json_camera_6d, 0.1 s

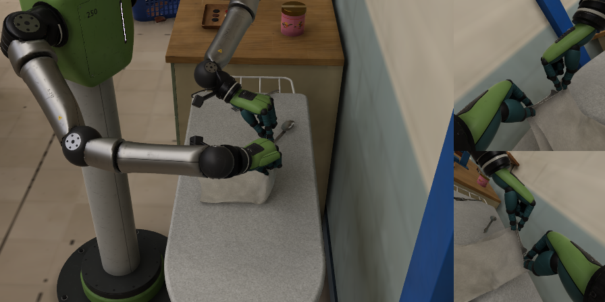R 99 41 1424, 32 51 80, 65 -73 21, 0, tips 12 40 125, 17 52 126, 6 45 62, -10 43 56, -22 42 51. L 105 -35 1486, 40 83 38, -78 9 62, 0, tips 13 -41 126, 16 -54 126, 6 -46 63, -10 -43 56, -22 -42 51. Camera 1924, -1 -78 -62
{"right": {"position": [0.099, 0.041, 1.424], "rotation": [-0.689, -0.450, 0.568, 0.651, -0.729, 0.211], "gripper": 0.000, "thumb": [0.012, 0.040, 0.125], "index": [0.017, 0.052, 0.126], "middle": [0.006, 0.045, 0.062], "ring": [-0.010, 0.043, 0.056], "little": [-0.022, 0.042, 0.051]}, "left": {"position": [0.105, -0.035, 1.486], "rotation": [-0.479, 0.546, -0.687, -0.781, 0.093, 0.618], "gripper": 0.000, "thumb": [0.013, -0.041, 0.126], "index": [0.016, -0.054, 0.126], "middle": [0.006, -0.046, 0.063], "ring": [-0.010, -0.043, 0.056], "little": [-0.022, -0.042, 0.051]}}

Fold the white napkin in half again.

{"right": {"position": [0.098, 0.042, 1.424], "rotation": [-0.688, -0.449, 0.571, 0.652, -0.728, 0.213], "gripper": 0.000, "thumb": [0.017, 0.060, 0.117], "index": [0.021, 0.031, 0.117], "middle": [0.006, 0.045, 0.063], "ring": [-0.011, 0.042, 0.056], "little": [-0.021, 0.041, 0.051]}, "left": {"position": [0.106, -0.034, 1.489], "rotation": [-0.479, 0.550, -0.684, -0.779, 0.093, 0.620], "gripper": 0.000, "thumb": [0.017, -0.064, 0.117], "index": [0.020, -0.031, 0.116], "middle": [0.007, -0.046, 0.062], "ring": [-0.010, -0.043, 0.057], "little": [-0.022, -0.042, 0.051]}}
